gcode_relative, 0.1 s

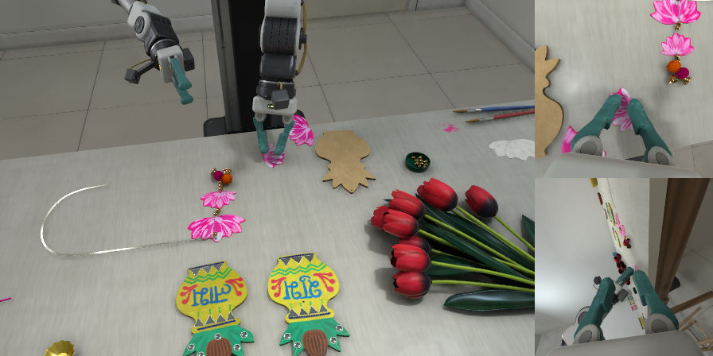R 434 -179 820, 92 31 -24, -23 -7 -97, 26. L 583 -26 778, 47 -17 -87, -34 -94 0, 10. Camera 1174 -99 1311, -69 7 -72, 14 99 -3

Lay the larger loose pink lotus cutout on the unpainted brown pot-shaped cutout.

T2 G91 G1 X0.3 Y0.7 Z-3.6
